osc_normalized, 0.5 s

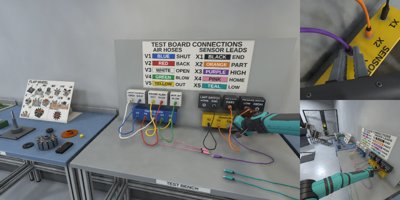R 854 144 68, 77 36 -53, 8 76 64, 13. Base. Camera -131 469 563, 94 14 -33, 14 -99 -1

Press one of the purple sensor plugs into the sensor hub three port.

[0.058, -0.005, 0.003, 0.000, 0.000, 0.000, 1.00, 0.000, 0.000, 0.000]
